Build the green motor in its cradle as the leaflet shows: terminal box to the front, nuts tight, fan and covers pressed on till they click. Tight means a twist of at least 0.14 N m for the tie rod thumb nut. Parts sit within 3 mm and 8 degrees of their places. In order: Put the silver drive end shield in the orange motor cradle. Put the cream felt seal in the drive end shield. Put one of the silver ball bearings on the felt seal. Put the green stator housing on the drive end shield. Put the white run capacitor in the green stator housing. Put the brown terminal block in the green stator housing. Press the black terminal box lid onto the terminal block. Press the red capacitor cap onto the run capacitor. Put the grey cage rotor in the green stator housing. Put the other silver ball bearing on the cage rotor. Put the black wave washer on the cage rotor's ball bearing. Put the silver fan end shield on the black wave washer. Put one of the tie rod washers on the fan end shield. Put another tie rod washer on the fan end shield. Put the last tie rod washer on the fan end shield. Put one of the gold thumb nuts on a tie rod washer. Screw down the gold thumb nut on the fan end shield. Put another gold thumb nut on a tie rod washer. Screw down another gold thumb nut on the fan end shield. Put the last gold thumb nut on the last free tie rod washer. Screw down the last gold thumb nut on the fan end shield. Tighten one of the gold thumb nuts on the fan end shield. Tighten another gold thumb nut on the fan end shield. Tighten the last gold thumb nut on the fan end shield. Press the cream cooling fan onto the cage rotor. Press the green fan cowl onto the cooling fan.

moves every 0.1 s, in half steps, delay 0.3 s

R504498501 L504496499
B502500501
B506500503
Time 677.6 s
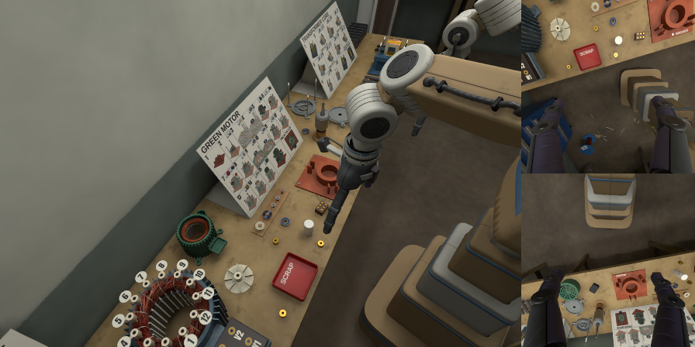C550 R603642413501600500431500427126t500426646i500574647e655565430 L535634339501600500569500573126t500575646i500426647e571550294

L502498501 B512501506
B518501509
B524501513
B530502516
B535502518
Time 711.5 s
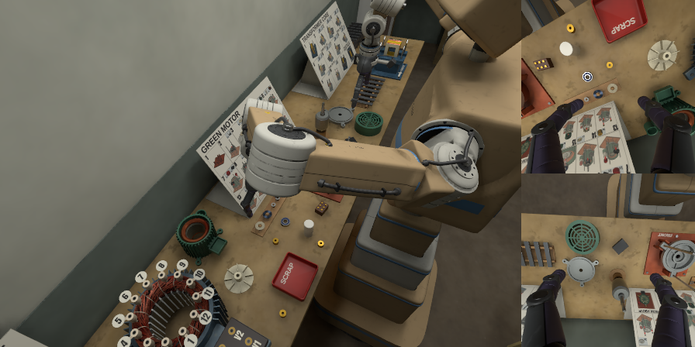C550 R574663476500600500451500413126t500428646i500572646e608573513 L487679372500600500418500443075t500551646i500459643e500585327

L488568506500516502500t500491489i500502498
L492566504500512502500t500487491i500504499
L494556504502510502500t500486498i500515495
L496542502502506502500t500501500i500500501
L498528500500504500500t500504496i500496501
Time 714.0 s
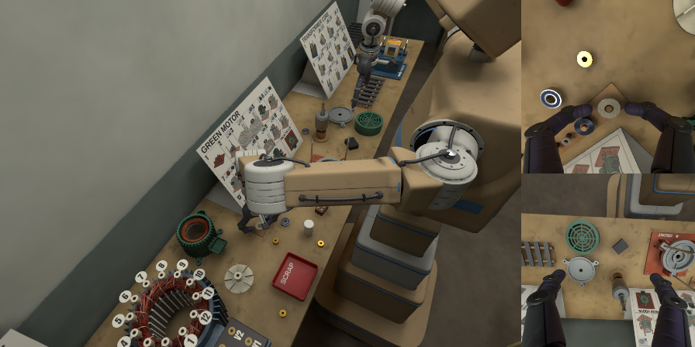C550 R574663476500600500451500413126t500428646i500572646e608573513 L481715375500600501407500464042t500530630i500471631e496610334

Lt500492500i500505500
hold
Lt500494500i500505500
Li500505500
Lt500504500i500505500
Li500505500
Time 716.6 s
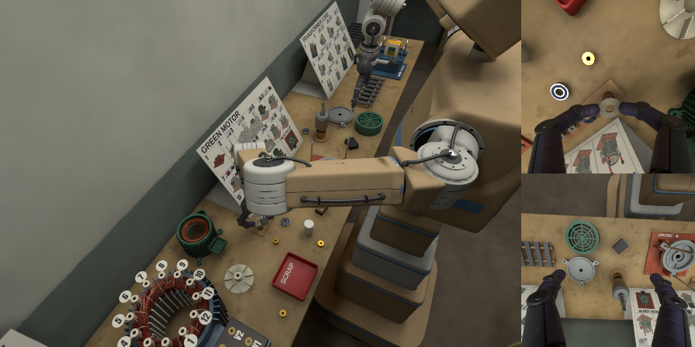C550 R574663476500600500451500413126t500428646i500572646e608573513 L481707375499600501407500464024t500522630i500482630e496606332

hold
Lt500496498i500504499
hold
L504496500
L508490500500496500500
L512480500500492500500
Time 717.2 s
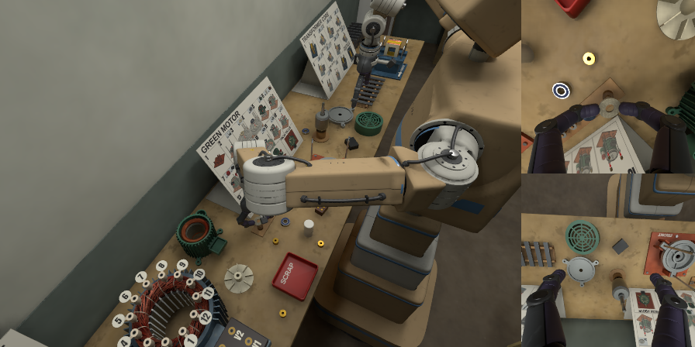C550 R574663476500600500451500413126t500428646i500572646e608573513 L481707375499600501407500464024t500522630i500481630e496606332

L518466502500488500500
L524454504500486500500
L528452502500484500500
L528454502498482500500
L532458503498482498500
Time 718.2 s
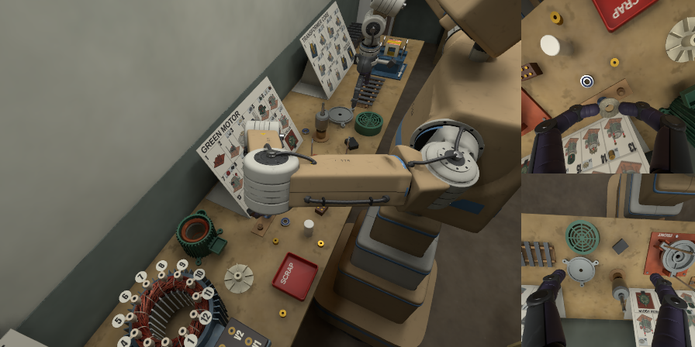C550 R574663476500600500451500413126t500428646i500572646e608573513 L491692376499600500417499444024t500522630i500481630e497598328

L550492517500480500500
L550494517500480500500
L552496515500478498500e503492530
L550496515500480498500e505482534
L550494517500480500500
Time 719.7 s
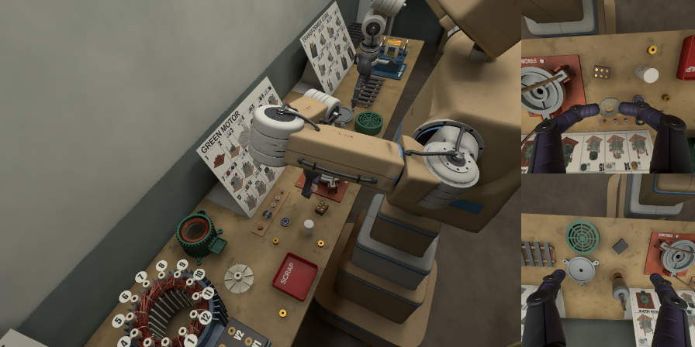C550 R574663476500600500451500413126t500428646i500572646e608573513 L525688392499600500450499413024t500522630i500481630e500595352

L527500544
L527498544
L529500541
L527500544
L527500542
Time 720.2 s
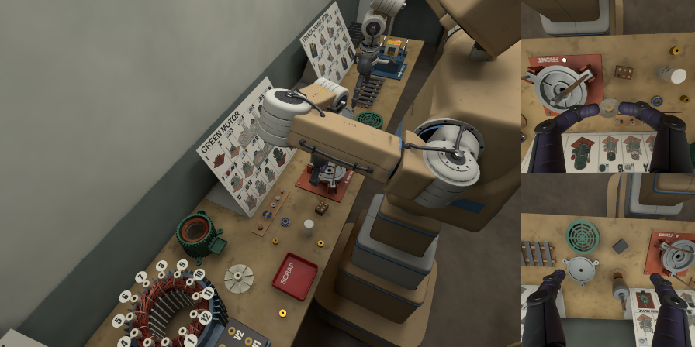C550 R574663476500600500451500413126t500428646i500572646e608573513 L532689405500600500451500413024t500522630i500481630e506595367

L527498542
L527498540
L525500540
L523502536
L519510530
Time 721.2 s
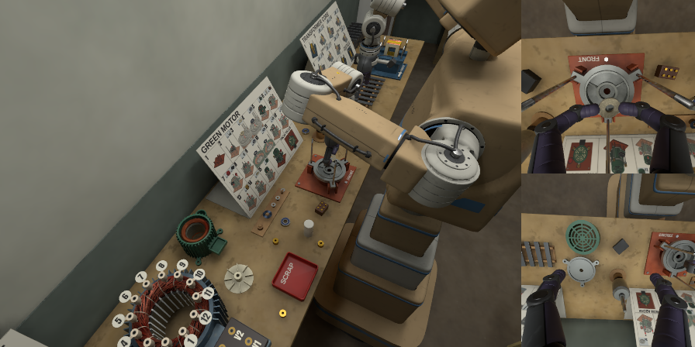C550 R574663477500600500451500413126t500428646i500572646e607572513 L544693425500600500451500413024t500522630i500481630e518600385

hold
L500502498500500502500
L500498498
hold
hold
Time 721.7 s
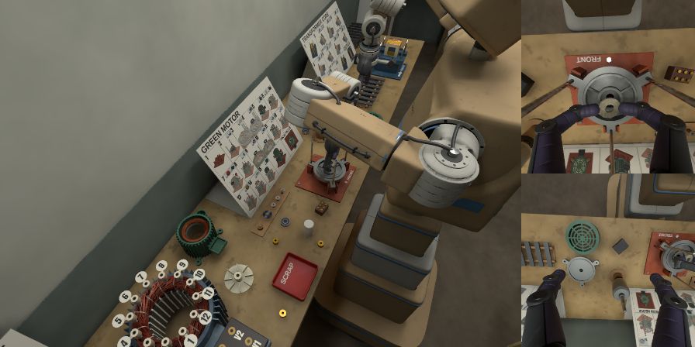C550 R574663476500600500451500413126t500428646i500572646e608572513 L544698425500600500451500413024t500522630i500481630e518604386

hold
L498498496
L498498494
hold
hold
hold
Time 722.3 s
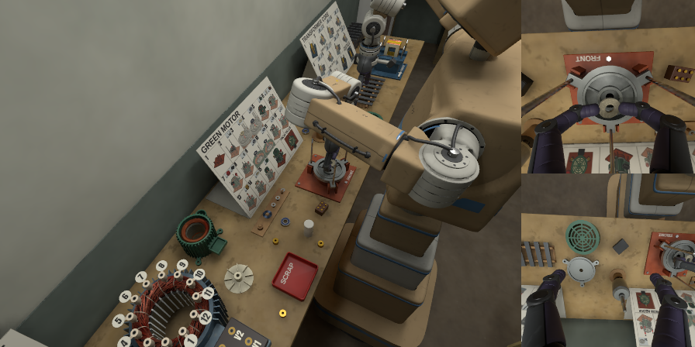C550 R574663476500600500451500413126t500428646i500572646e608572513 L544699425499600500451499413024t500522630i500481630e518604386

L500500498
L500504498
L500510496
L500512496
L500514496
L502514498
L502512498
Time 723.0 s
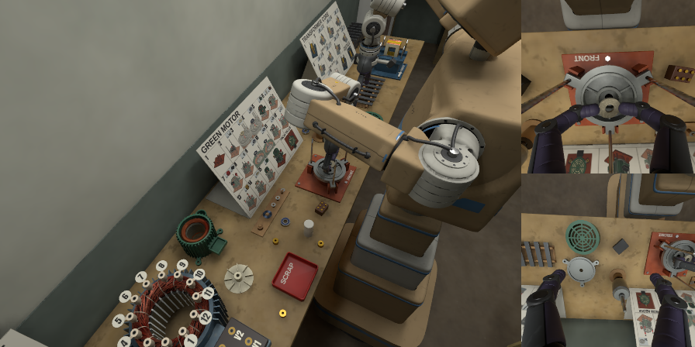C550 R574663476500600500451500413126t500428646i500572646e608572513 L543700425499600500451499413024t500522630i500481630e518605386

L500510498
L500506498
L500504498
Le502496502
hold
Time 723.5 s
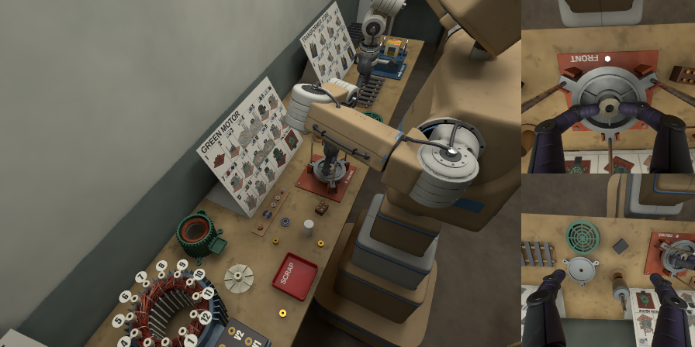C550 R574663476500600500451500413126t500428646i500572646e608572513 L543704425499600500451499413024t500522630i500481630e518608386

hold
hold
L502498496
hold
hold
hold
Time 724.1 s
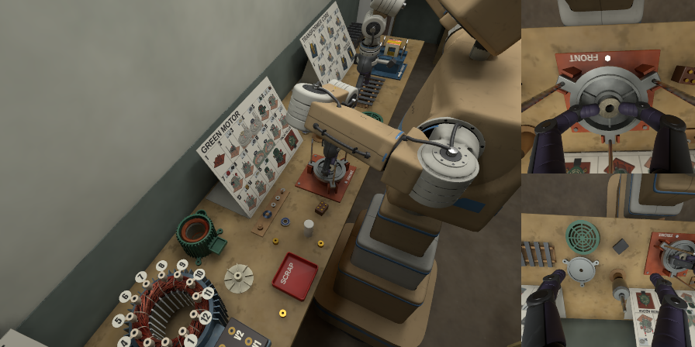C550 R574663476500600500451500413126t500428646i500572646e607572513 L543705425499600500451499413024t500522630i500481630e519607386

Lt500498499i500502500
Lt500501500i500501500
Lt500502500i500498500
Lt500504500i500496500
Lt500509501i500489500
Lt500507500
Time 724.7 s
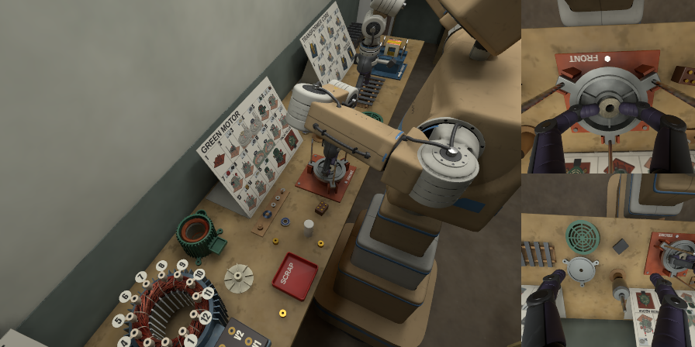C550 R574663476500600500451500413126t500428646i500572646e607572513 L543705425499600500451499413026t500523630i500481630e519607386

Lt500504500
hold
hold
hold
L502482496
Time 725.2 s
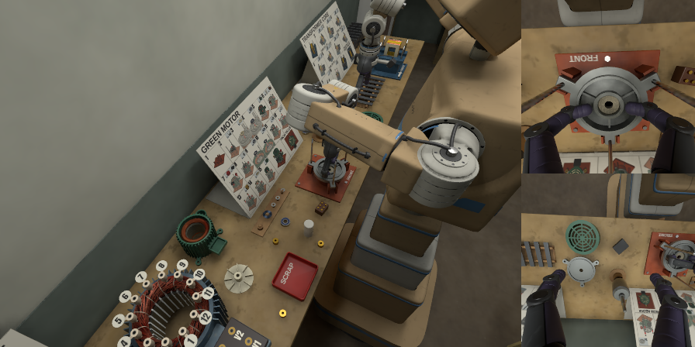C550 R574663476500600500451500413126t500428646i500572646e607572513 L543705425499600500451499413044t500531630i500470630e519607386

L502466496
L500448496
L498440492
L492444484
L486456472
L477474456
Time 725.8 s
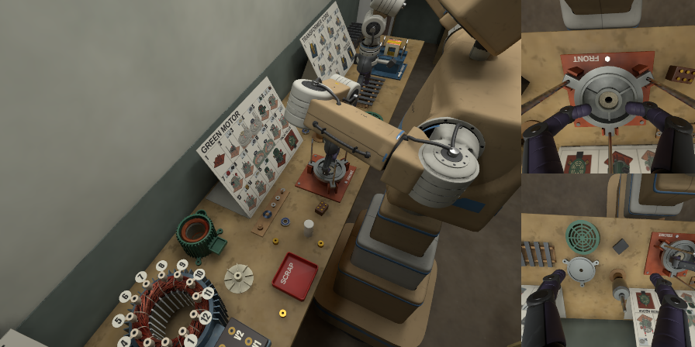C550 R574663476500600500451500413126t500428646i500572646e607572513 L543697424499600500451500413044t500531630i500470630e517601385

L471488445
L467494437e463490447
L467496437e467490447
L469496437e469494445
L469498439e471496443
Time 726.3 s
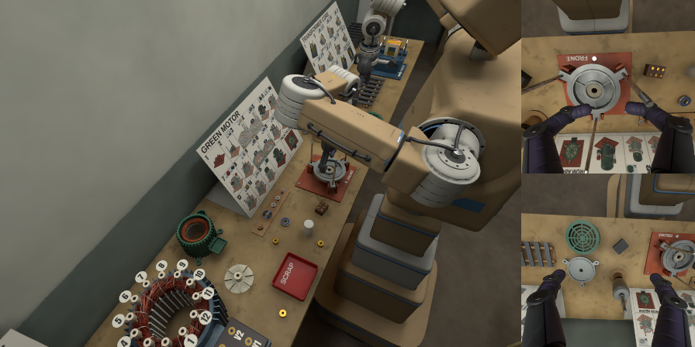C550 R574663476500600500451500413126t500428646i500572646e608573513 L538690415499600500451500413044t500531630i500470630e509596374

L469498439
L469496441
L463500445498506500500
L455504451498514500500
L449508457500522500500
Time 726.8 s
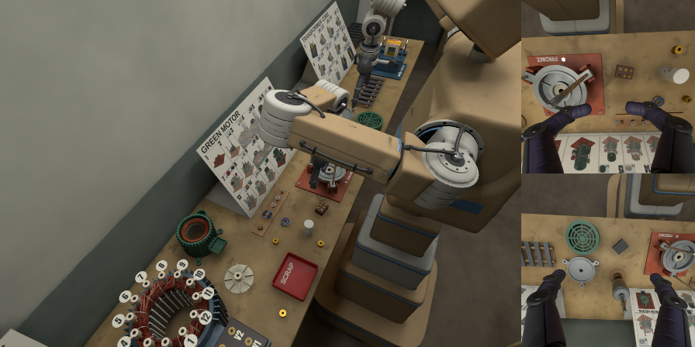C550 R574663476500600500451500413126t500428646i500572646e608573513 L529689399499600500451500413044t500531630i500470630e502595359

L445510463500528500500
L441512461500530500500
L441510463500530500500
L443512465500530502500e495500460
L449516467500530502500
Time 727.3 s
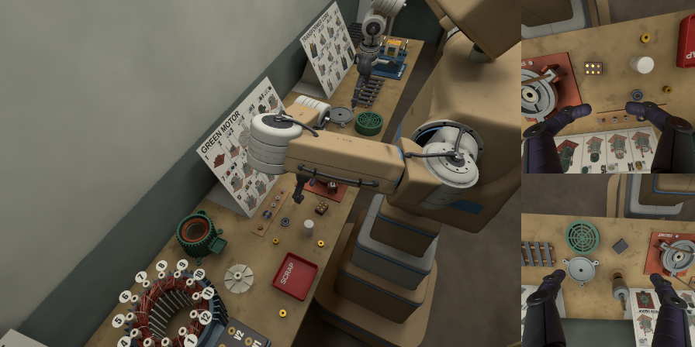C550 R574663476500600500451500413126t500428646i500572646e608573513 L516691388500600500437500422044t500531630i500470630e498597343

L460526473500524502500
L472538478500516500500
L486550488
L496560496500502502500
L500556500
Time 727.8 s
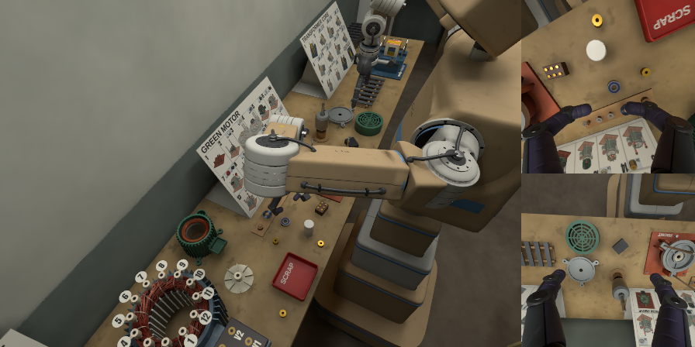C550 R574663476500600500451500413126t500428646i500572646e608573513 L503696381500600500421500439044t500531630i500470630e497598335

L500550500
L502538498
L502528498
L502518498
L504514498
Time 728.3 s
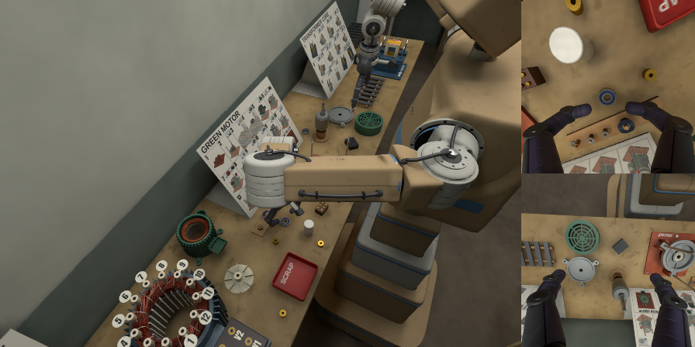C550 R574663476500600500451500413126t500428646i500572646e608573513 L501712379500600500419500441044t500531630i500470630e496609337

L502512498
L502510500
L502506500
hold
hold
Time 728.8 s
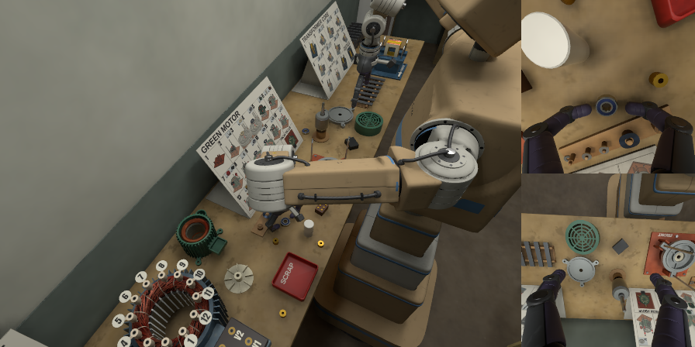C550 R574663476500600500451500413126t500428646i500572646e608573513 L501717379499600500419500441044t500531630i500470630e496612337

hold
hold
L502496500
L504496502
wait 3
Lt500497499i500505500
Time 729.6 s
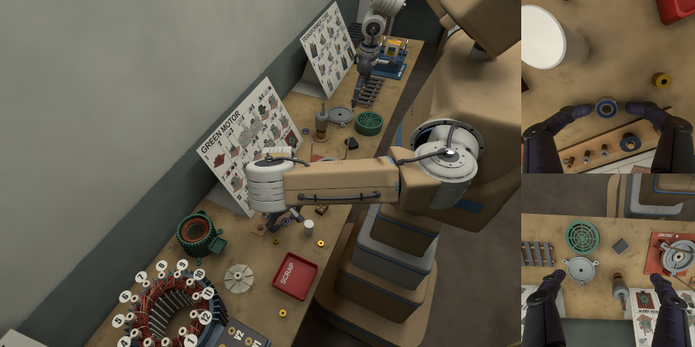C550 R574663476500600500451500413126t500428646i500572646e608573513 L501718379499600500419500441044t500531630i500470630e496613338

hold
Lt500493500i500505500
Li500505500
Li500505500
Lt500498500i500505500
Lt500501500i500500501
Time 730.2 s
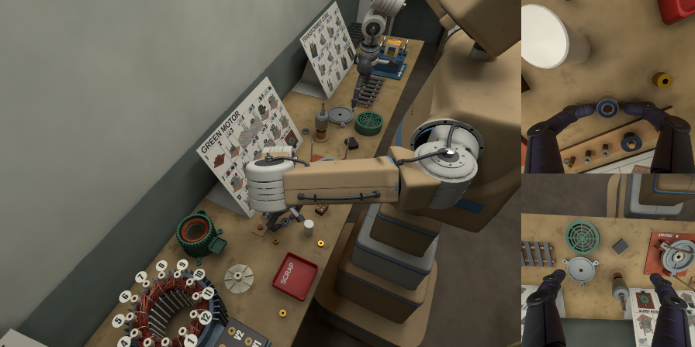C550 R574663476500600500451500413126t500428646i500572646e608573513 L501718379499600500419500441034t500526630i500475630e497613338

Lt500501499i500502499
Lt500498498i500505497
Li500506497
Lt500496499i500506498
hold
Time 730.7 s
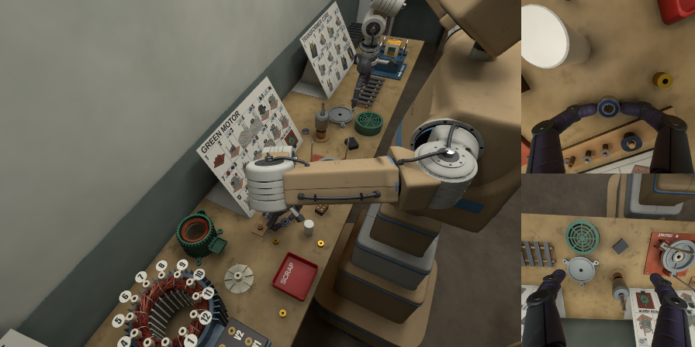C550 R574663476500600500451500413126t500428646i500572646e608573513 L501717379499600500419500441030t500525630i500478631e497613338

Lt500496499
Li500506499
Lt500496499
L502494500i500506498
L500486500
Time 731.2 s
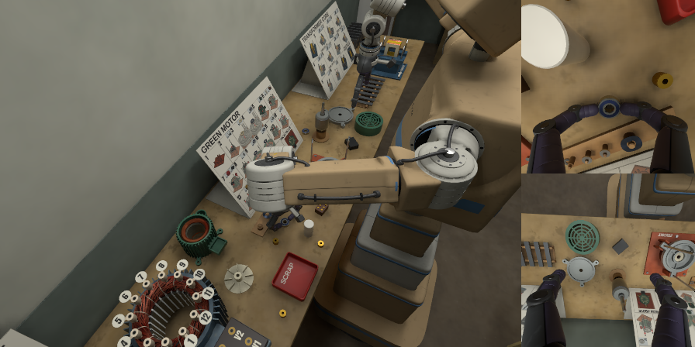C550 R574663476500600500451500413126t500428646i500572646e608573513 L501718379499600500419500441027t500524629i500480630e497613338

L500480498
L502478498
L504482498
Lt500495498i500506498e500490506
hold
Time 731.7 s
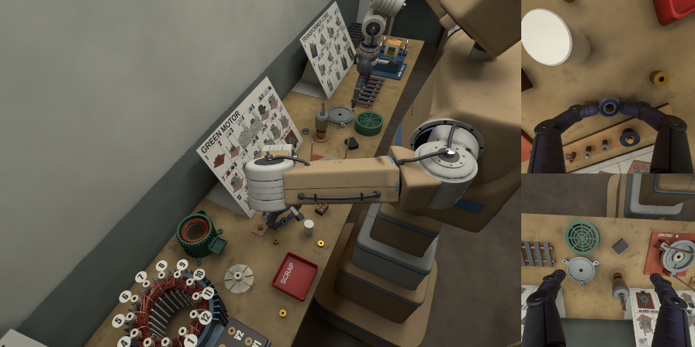C550 R574663476500600500451500413126t500428646i500572646e608573513 L501715379499600500419500441026t500523630i500481630e496611337

hold
hold
hold
L504486500500498500500
L506474500500494500500
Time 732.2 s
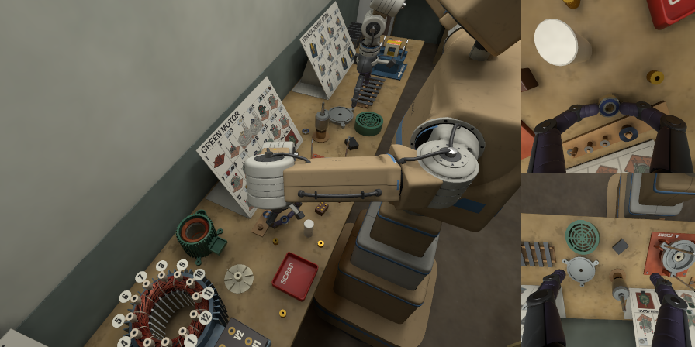C550 R574663476500600500451500413126t500428646i500572646e607572513 L501714379499600500419500441026t500523630i500480630e496609337

L510460500500490500500
L510450502500488500500
L510444502500488500500
L512444502500486500500
L516448504500486500500
L520454506498486500500
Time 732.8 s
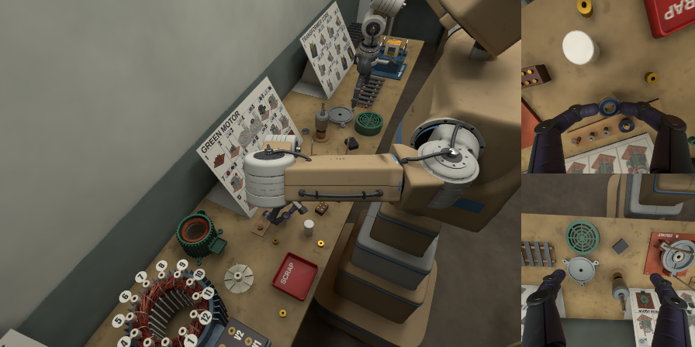C550 R574663476500600500451500413126t500428646i500572646e607572513 L503705380499600501424500436026t500523630i500480631e496604336

L526462510498486500500
L532468515498484500500e504476526
L538478519498484500500
L544482523498482500500
L548486523498482502500
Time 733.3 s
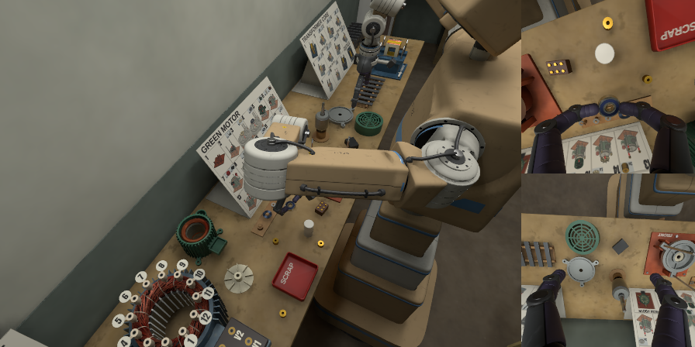C550 R574663476500600500451500413126t500428646i500572646e608573513 L508694381499600500432499426026t500523630i500480631e497597337

L548486523498482502500
L546486527498482500500
L543488529498484500500
L539492533498490500500e519484558
L537494539498496500500e525476562
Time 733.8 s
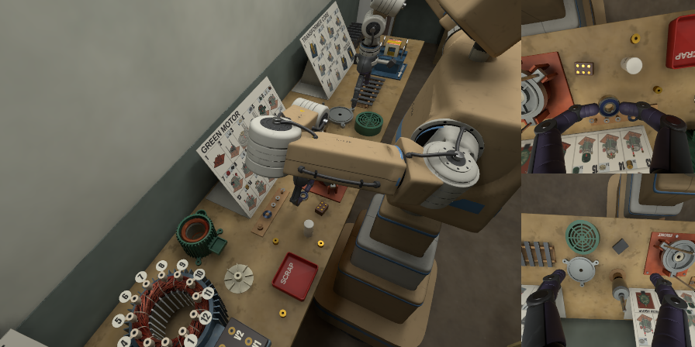C550 R574663476500600500451500413126t500428646i500572646e608573513 L519690387497600498445497416026t500523630i500480630e499595349

L531494541498498502500e527484560
L531496543498498502500e525498556
L531498545e525502552
L529500545
L527500546500500500500
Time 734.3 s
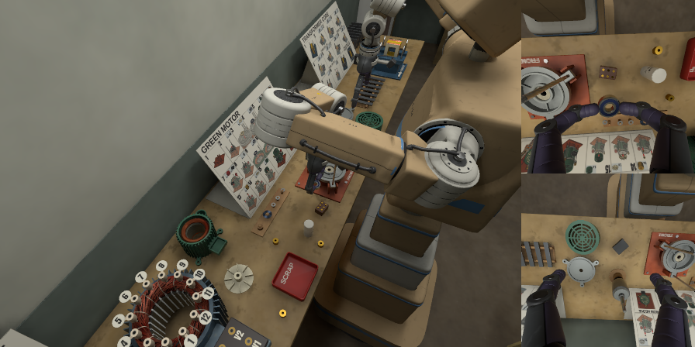C550 R574663476500600500451500413126t500428646i500572646e608573513 L528689397496600495451494413026t500523630i500480630e505591365

L525500546
L525500546
L525498544500500500500
L527498546
L527498544500500502500
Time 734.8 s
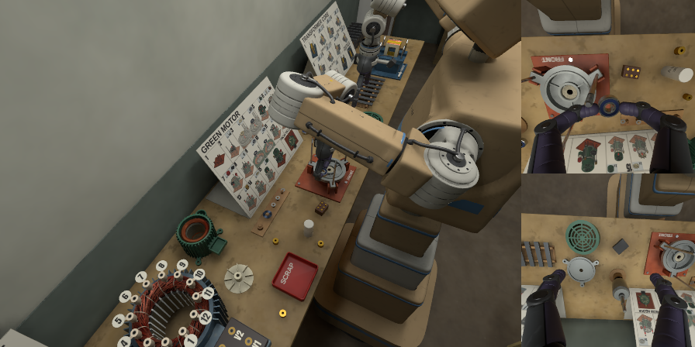C550 R574663476500600500451500413126t500428646i500572646e608573513 L535689410496600494452493413026t500523630i500480630e512593377

L527502542500500502500
L525508536
L516520526
L510530516
L504536506
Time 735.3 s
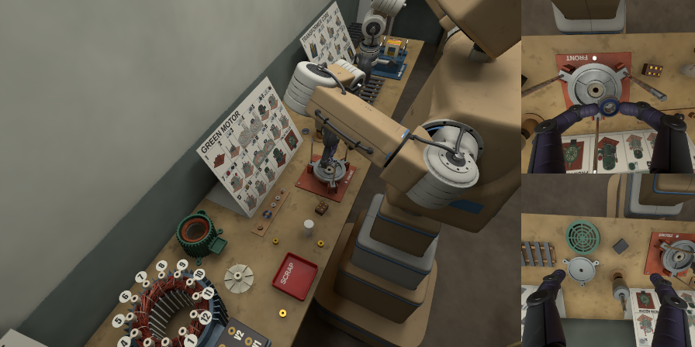C550 R574663477500600500451500413126t500428646i500572646e608573513 L542690422496600493452492413026t500523630i500481630e521595387

L502534502
L500530498
L500518496
L502508496
L502500496
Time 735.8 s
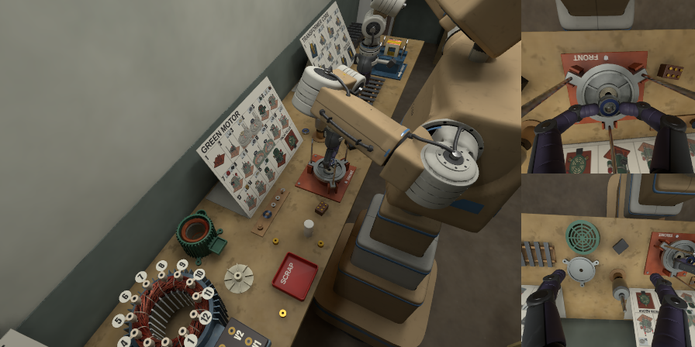C550 R574663476500600500451500413126t500428646i500572646e608573513 L543698426496600493452492413026t500523630i500481630e524602390

hold
hold
L500498498
hold
hold
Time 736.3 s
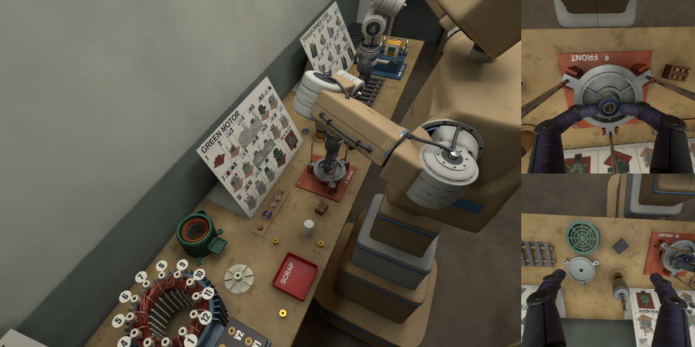C550 R574663476500600500451500413126t500428646i500572646e608573513 L543701425496600493452492413026t500523630i500481630e523603390

L502500496
L500502496
L500504494
L498504494
L500504494
L500506496
L502506496
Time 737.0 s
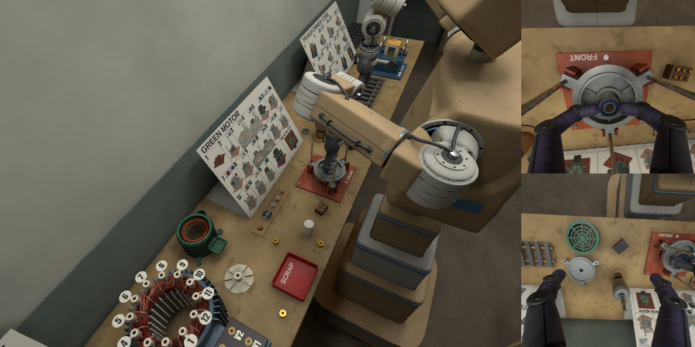C550 R574663476500600500451500413126t500428646i500572646e608573513 L543702425496600493452492413026t500523630i500481630e523603390

L502504496
L500504496
L500504498
hold
L502500498
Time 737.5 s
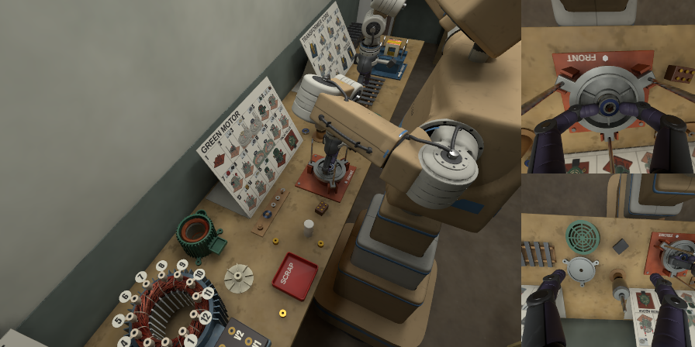C550 R574663476500600500451500413126t500428646i500572646e608573513 L543704425496600493452492413026t500523630i500481630e523605390

hold
hold
hold
hold
hold
